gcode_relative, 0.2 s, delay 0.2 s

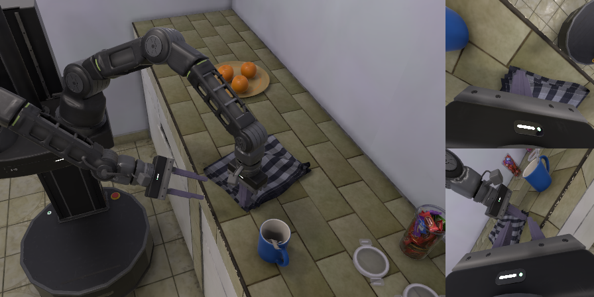R 477 432 106, 25 88 -41, 69 -46 -56, 40. L 499 562 16, 0 0 -100, -92 -40 0, 0. Camera 1091 252 879, -67 26 -70, 35 94 2

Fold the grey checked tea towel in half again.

T2 G91 G1 X-0.4 Y0.0 Z8.9 A0.0 B0.0 C0.0 S40.0
